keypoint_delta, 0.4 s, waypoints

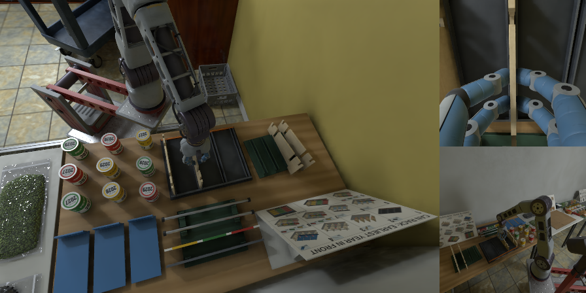R -10 675 299, -1 100 2, 96 0 28, 0, tips 19 -7 145, 18 8 145, -18 8 145, -18 -7 145. Base. Camera 1561, 11 88 46, 99 -12 0

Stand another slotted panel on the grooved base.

R499504505501501496501501496t501500500i500499500m500499500r500501500 B500500500
